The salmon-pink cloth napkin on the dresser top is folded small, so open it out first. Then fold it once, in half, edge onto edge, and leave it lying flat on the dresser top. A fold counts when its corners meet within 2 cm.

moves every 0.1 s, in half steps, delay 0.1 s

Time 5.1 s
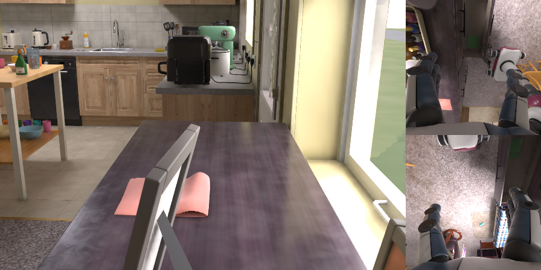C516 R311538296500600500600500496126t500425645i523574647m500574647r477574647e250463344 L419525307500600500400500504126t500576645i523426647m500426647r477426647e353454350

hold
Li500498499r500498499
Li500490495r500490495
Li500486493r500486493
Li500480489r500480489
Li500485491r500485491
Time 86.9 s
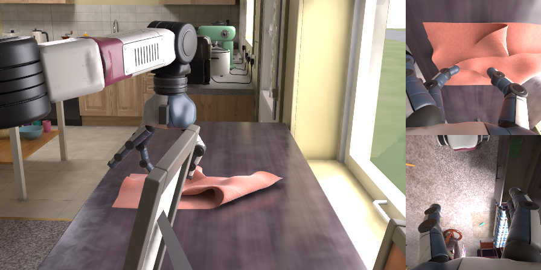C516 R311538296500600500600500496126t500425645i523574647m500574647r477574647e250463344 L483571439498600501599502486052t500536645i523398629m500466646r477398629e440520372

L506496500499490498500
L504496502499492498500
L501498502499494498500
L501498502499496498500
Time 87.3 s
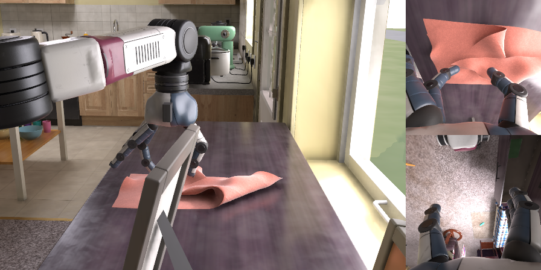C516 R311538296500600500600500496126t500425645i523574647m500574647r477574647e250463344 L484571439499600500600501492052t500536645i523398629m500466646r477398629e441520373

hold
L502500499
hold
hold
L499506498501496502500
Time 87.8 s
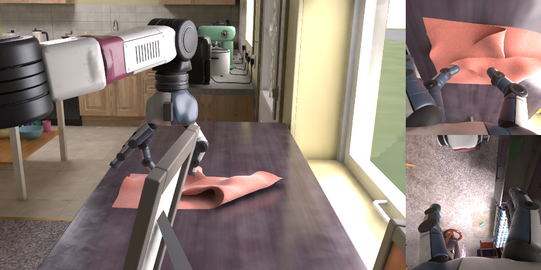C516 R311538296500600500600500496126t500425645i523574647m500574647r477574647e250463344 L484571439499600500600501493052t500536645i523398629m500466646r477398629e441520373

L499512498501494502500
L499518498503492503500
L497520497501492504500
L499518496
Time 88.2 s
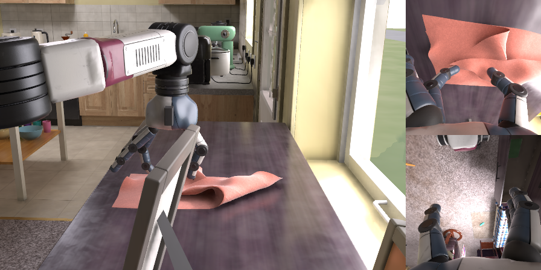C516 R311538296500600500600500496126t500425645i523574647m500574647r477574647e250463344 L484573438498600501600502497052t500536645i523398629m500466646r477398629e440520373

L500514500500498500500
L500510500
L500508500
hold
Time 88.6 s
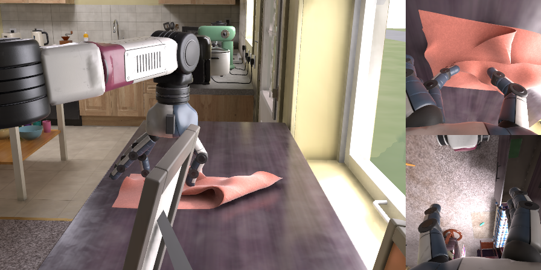C516 R311538296500600500600500496126t500425645i523574647m500574647r477574647e250463344 L484576438497600500600503500052t500536645i523398629m500466646r477398629e440520372

hold
hold
L500502500
L500504500
L500506500
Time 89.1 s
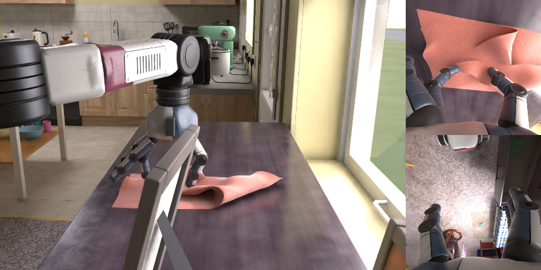C516 R311538296500600500600500496126t500425645i523574647m500574647r477574647e250463344 L484577438497600501600503500052t500536645i523398629m500466646r477398629e440520372

L500506500
L500506500
L500506500
L500506500
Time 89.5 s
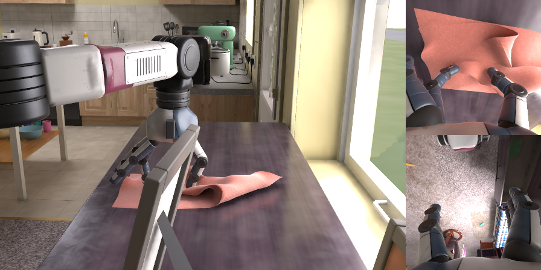C516 R311538296500600500600500496126t500425645i523574647m500574647r477574647e250463344 L484578438497600501600503500052t500536645i523398629m500466646r477398629e440521372

L500506500
L500500500t500501500
hold
hold
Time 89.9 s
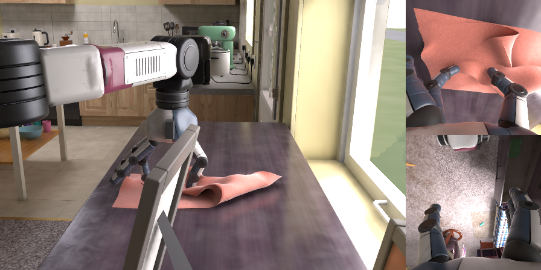C516 R311538296500600500600500496126t500425645i523574647m500574647r477574647e250463344 L484578438498600501600502500053t500536645i523398629m500466646r477398629e440520372

hold
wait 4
Lt500495500m500505500
L500502500t500488500m500512500
hold
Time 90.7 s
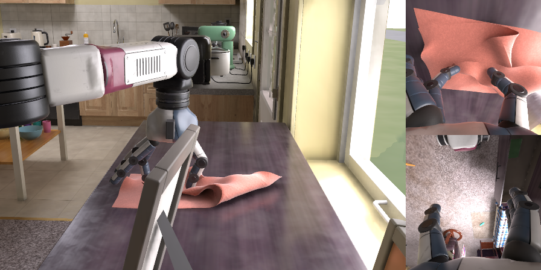C516 R311538296500600500600500496126t500425645i523574647m500574647r477574647e250463344 L484578438497600501600503500049t500535645i523398629m500468647r477398629e440521372

L500502500t500491498i500501501m500513497r500502502
L500504500t500483495i500503503m500524492r500506505
Lt500478492i500505504m500531487
Lt500482494i500506505m500523491r500506505
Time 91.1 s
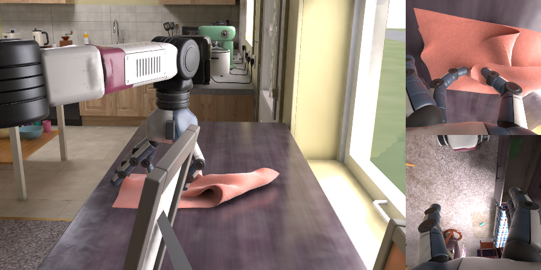C516 R311538296500600500600500496126t500425645i523574647m500574647r477574647e250463344 L484578438497600501600503500014t500520643i523399630m500488642r477401632e440521372

Lt500490498i500506505m500508498r500506505
L500502500t500495500i500506505m500501502r500507505
Lt500498501i500507505m500498503r500507505
L500504500t500499501i500507504m500497503
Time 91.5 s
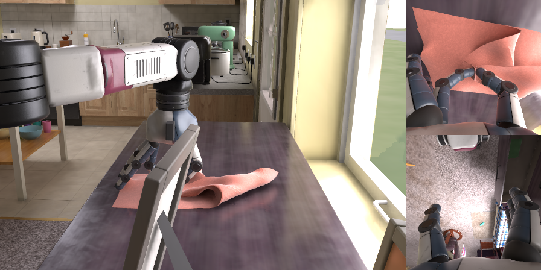C516 R311538296500600500600500496126t500425645i523574647m500574647r477574647e250463344 L484579438497600501600503500001t500513642i523406636m500495641r477409638e440521372

Lt500500501i500507504m500496503r500504502
Lt500501501i500506504r500500499
Li500501501m500497502r500498498
Lt500502501i500497499m500497501
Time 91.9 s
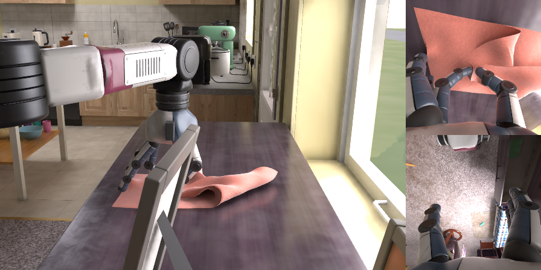C516 R311538296500600500600500496126t500425645i523574647m500574647r477574647e250463344 L484579438498600501600502500004t500513643i523413640m500491644r477413640e440521372

Lt500502502i500494496m500497501r500496497
Li500494496r500495497
Li500494496m500498501r500494496
L500504500i500495496r500495496
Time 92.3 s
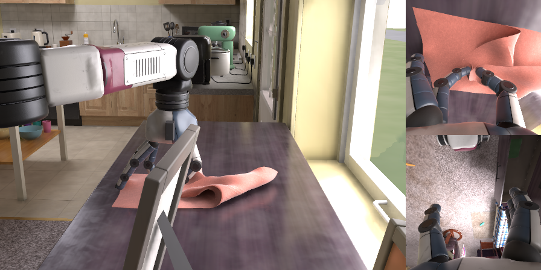C516 R311538296500600500600500496126t500425645i523574647m500574647r477574647e250463344 L484578438498600501600502500007t500513643i523407637m500488645r477407637e440521372

Li500496497r500496497
Li500497497r500496497
L500504500i500497498
Li500498498
Lr500499499
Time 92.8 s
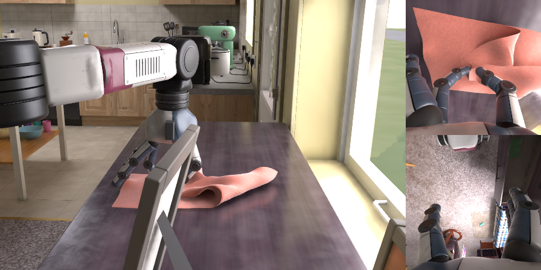C516 R311538296500600500600500496126t500425645i523574647m500574647r477574647e250463344 L484578438498600501600502500008t500513644i523401632m500488646r477401632e440521372

Li500499499
Lr500499499
L501502502
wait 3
L500504500
hold
Lt500498499m500506498
L500502500t500492497i500505504m500514494r500504503
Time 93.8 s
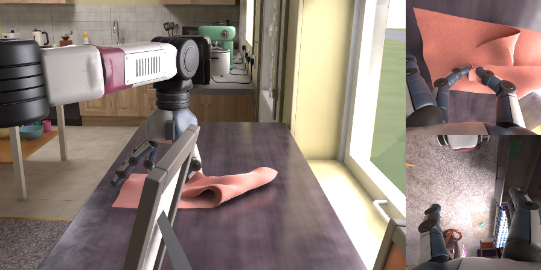C516 R311538296500600500600500496126t500425645i523574647m500574647r477574647e250463344 L484578438497600501600503499008t500513644i523400631m500488646r477400631e440521372

Lt500487494i500506505m500522489r500506505
L500502500t500487494i500506505m500519490r500506505
L500502500i500507505r500507505
Li500507505r500507504
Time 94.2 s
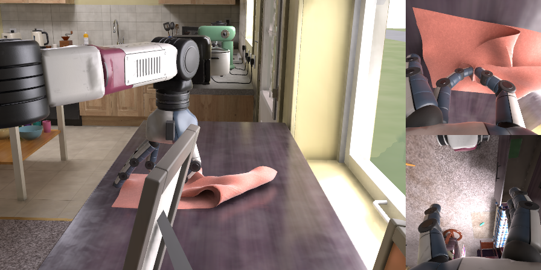C516 R311538296500600500600500496126t500425645i523574647m500574647r477574647e250463344 L484578438497600501600503500000t500511643i523405635m500494644r477405635e440521372

L500504500t500487495i500507504r500507504
Li500507504r500507504
L500502500i500506504r500507504
Li500507504r500506503
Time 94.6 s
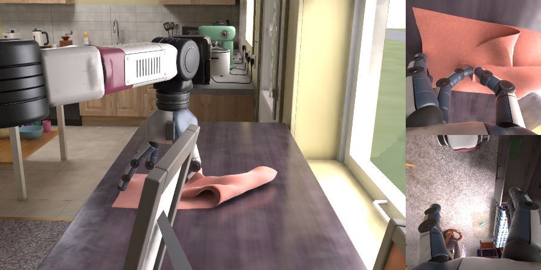C516 R311538296500600500600500496126t500425645i523574647m500574647r477574647e250463344 L484578438497600501600503500000t500510643i523413641m500494644r477413640e440521372

Lt500487494i500505502m500519490r500506503
Li500501501r500505503
Li500502500
Li500502501
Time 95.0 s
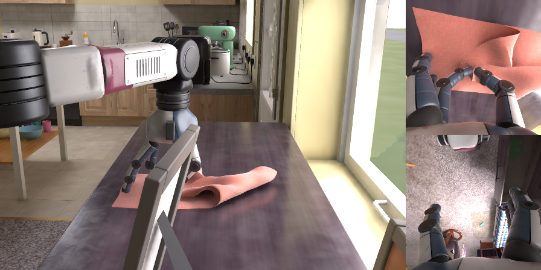C516 R311538296500600500600500496126t500425645i523574647m500574647r477574647e250463344 L484578438497600501600503500000t500510643i523419644m500493644r477420644e440521372

Li500500499
L500500500i500502501
L500494500
L502488499
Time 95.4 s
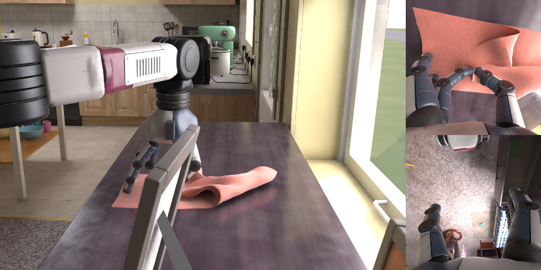C516 R311538296500600500600500496126t500425645i523574647m500574647r477574647e250463344 L484578438497600501600503500000t500510643i523421644m500493644r477422645e440521372

L503476497
L506466495500502500500
L509462495500506500500
L510460494500510497500
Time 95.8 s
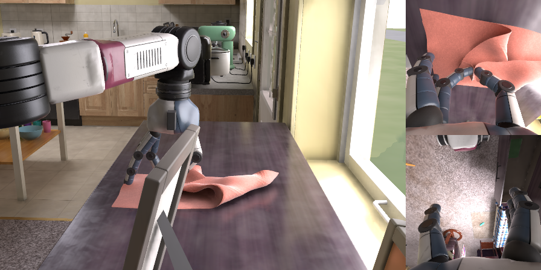C516 R311538296500600500600500496126t500425645i523574647m500574647r477574647e250463344 L485573437497600501600503499000t500510643i523422645m500493644r477422645e440520372

L510464494499510496500
L509472492499510498500
L508478494499508498500
L507484496499506498500
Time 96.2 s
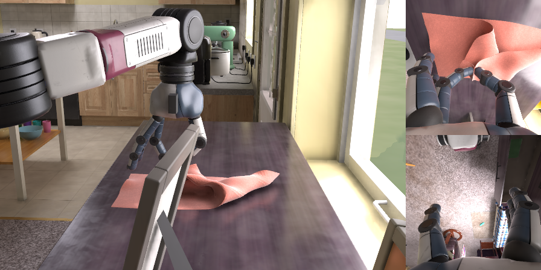C516 R311538296500600500600500496126t500425645i523574647m500574647r477574647e250463344 L487566436499600501600501491000t500510643i523422645m500493644r477422645e440520373

L506490498
L502496499
hold
hold
hold
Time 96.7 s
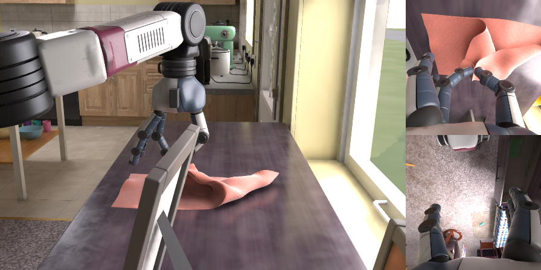C516 R311538296500600500600500496126t500425645i523574647m500574647r477574647e250463344 L488564435500600500599500490000t500510643i523422645m500493644r477422645e440519373

L502498499
L508488491500498497500
L517474483500496497500
L525462474499494496500
L530456467499492493500
